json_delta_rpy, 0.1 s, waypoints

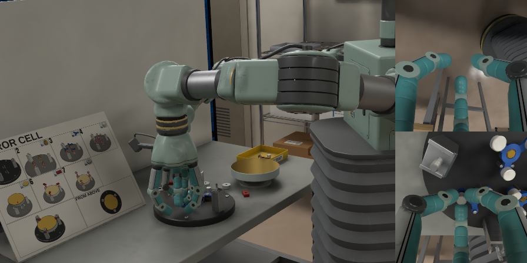R 537 -139 60, 0 0 -100, -95 -31 0, 10, tips 0 -12 146, 12 7 146, -11 7 146. L 534 264 210, 0 0 -100, 0 -100 0, 29, tips 0 23 146, 20 -11 147, -19 -11 147. Base. Camera 491 1294 647, 0 -96 -27, -100 2 -6

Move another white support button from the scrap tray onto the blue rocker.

{"right": {"position": {"x": 0.3, "y": 0.2, "z": -3.8}, "rotation": {"roll": -0.1, "pitch": 0.0, "yaw": 0.0}, "grip": 0.00, "thumb": {"thumb_x": 0.0, "thumb_y": 3.2, "thumb_z": -1.5}, "index": {"index_x": -3.3, "index_y": -2.0, "index_z": -1.3}, "middle": {"middle_x": 4.3, "middle_y": -2.7, "middle_z": -2.2}}, "left": {"position": {"x": 0.0, "y": 0.6, "z": -0.1}, "thumb": {"thumb_x": 0.0, "thumb_y": 0.2, "thumb_z": 0.1}, "index": {"index_x": 0.4, "index_y": -0.1, "index_z": 0.1}, "middle": {"middle_x": -0.3, "middle_y": -0.1, "middle_z": 0.1}}, "base": {"forward": 0.0, "left": 0.3, "turn_left": 0.1}}
